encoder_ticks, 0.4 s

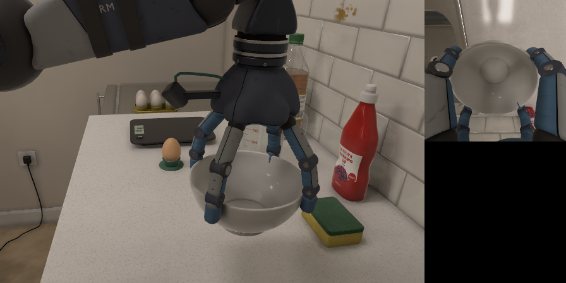R joints -3 61 53 0 -114 -42, 570 33 1057, 0 0 -100, 71 71 0, 142, tips 0 -83 147, 79 -1 146, 0 75 147, -79 -2 147. Torso joints 438. Base. Camera 436 -333 1281, 21 89 -41, 98 -21 4
2011,2741,2653,2050,752,1571,142,0,-83,147,79,-1,146,0,75,147,-79,-2,147,438,0,0,2048

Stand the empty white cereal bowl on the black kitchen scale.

2009,2742,2652,2052,751,1571,127,0,-77,148,60,0,150,0,58,149,-60,0,150,438,0,12,2048
